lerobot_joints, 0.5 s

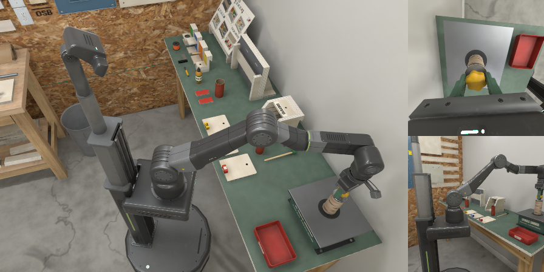R joints -3 59 31 0 89 -122, 767 -24 269, 0 0 -100, -82 -58 0, 43. Torso joints 543. Base. Camera 288 -621 1288, -7 61 -79, 99 13 2
{"j1.pos": -3.3, "j2.pos": 59.1, "j3.pos": 31.5, "j4.pos": 0.1, "j5.pos": 89.5, "j6.pos": -122.0, "grip.pos": 39, "t1.pos": 543.4, "forward.pos": 0.0, "left.pos": 0.0, "turn_left.pos": 0.0}

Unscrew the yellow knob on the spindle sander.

{"j1.pos": -3.3, "j2.pos": 59.2, "j3.pos": 31.3, "j4.pos": 0.0, "j5.pos": 89.6, "j6.pos": -159.5, "grip.pos": 52, "t1.pos": 543.4, "forward.pos": 0.0, "left.pos": 0.1, "turn_left.pos": 0.0}
